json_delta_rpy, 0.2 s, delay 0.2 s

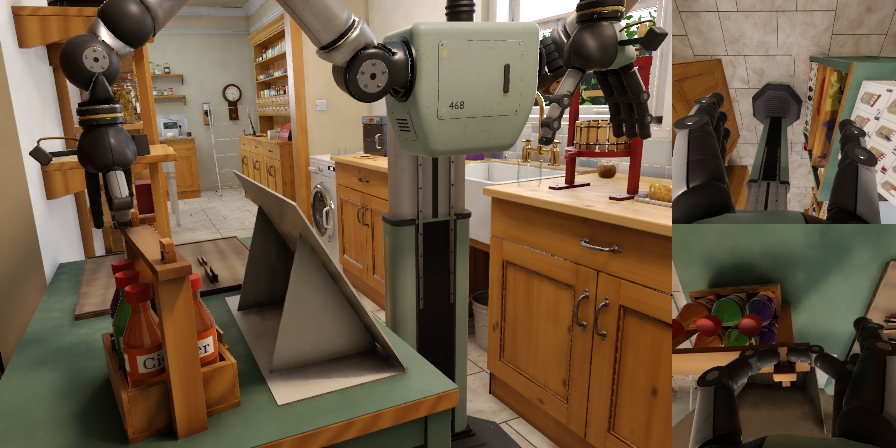R 295 -710 1068, 2 4 -100, -97 -25 -3, 6, tips 0 -14 129, 23 82 143, 0 10 130, -23 87 141. L 484 -42 1175, 0 0 -100, 0 -100 0, 126, tips 0 76 145, 23 -74 147, 0 -74 147, -23 -74 147. Base. Camera 1075 -607 1227, -93 27 -23, 29 96 -5

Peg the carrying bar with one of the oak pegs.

{"right": {"position": {"x": 0.4, "y": -2.5, "z": 0.9}, "grip": 0.00}}
